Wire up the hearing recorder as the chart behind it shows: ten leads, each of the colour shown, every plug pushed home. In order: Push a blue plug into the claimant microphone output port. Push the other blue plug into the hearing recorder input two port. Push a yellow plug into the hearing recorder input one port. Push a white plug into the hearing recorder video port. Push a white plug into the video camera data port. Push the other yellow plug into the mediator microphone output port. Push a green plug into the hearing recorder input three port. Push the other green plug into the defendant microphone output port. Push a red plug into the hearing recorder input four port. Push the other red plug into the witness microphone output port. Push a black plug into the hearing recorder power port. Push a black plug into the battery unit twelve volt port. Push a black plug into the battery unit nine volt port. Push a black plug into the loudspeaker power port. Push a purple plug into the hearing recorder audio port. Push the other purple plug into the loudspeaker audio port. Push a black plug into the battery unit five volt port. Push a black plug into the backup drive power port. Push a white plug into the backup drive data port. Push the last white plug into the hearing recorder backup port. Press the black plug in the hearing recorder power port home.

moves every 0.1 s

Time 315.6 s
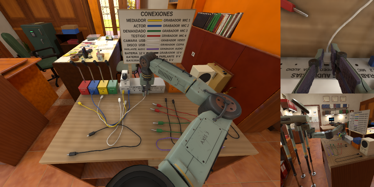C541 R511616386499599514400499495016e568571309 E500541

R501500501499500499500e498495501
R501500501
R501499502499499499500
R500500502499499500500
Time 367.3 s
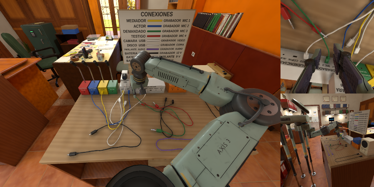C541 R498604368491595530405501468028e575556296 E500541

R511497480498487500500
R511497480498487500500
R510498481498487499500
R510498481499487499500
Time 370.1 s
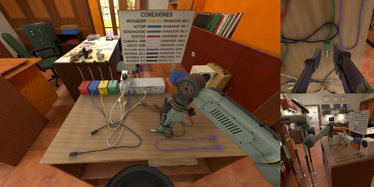C541 R531611320480598502490500400028e592581249 E500541

hold
hold
R499502500
R499505500500501500500e500500497
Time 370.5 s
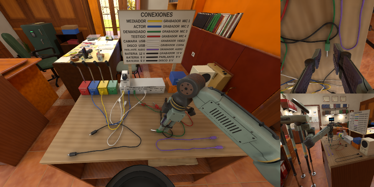C541 R530612320479598502490500400028e592581249 E500541

R499509499
R499512499500502500500
R499515499501503500500
R499520499
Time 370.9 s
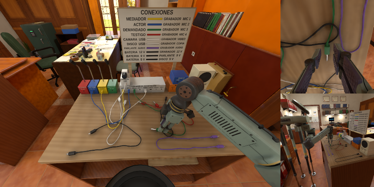C541 R530615319480598503487500401028e592581247 E500541

R500519499500501500500
R501515500
R501510500500501500500e500503496
R500506500
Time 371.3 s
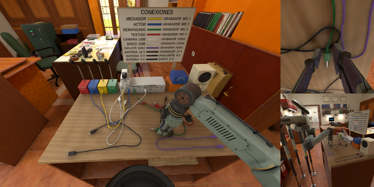C541 R530620319479598503486500401028e592585246 E500541

hold
R500503500
hold
hold
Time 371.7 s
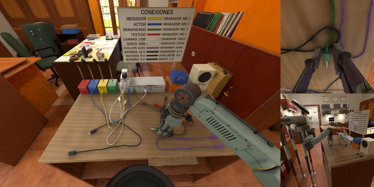C541 R530620319480598503486500401028e592584246 E500541

R500503500500500500481
hold
hold
R500503501
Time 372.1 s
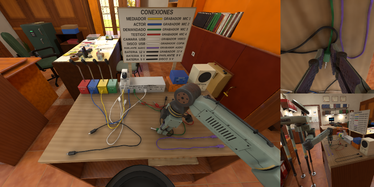C541 R530620319480598502486499401016e592584246 E500541

hold
hold
R500503502501500500494
R500503502501500500504
hold
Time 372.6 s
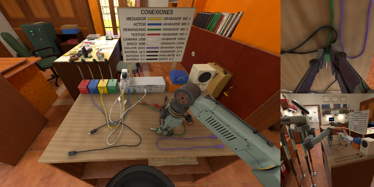C541 R530620319480598502486499401014e592584246 E500541

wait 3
R499499502
R499495502e500495499
R498489501501502501500
R497481500500503500500
